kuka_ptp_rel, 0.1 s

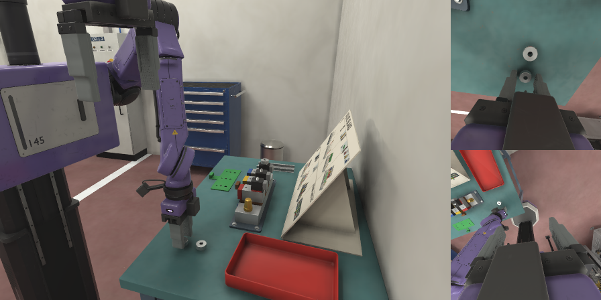R joints 145 23 60 83 99 117 -171, 479 -105 424, 0 0 -100, 0 -100 0, 94. L joints 132 -11 23 112 -20 -25 65, 407 77 25, 0 0 -100, 18 -98 0, 38. Torso joints 798. Base. Camera 773 -366 468, -44 82 -35, 88 47 -2

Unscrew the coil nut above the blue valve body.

R: PTP_REL {A1 -0.03, A2 -0.05, A3 0.00, A4 -0.06, A5 0.00, A6 0.01, A7 -0.02}
L: PTP_REL {A1 1.76, A2 1.38, A3 0.88, A4 0.92, A5 -0.09, A6 -1.66, A7 -1.24}
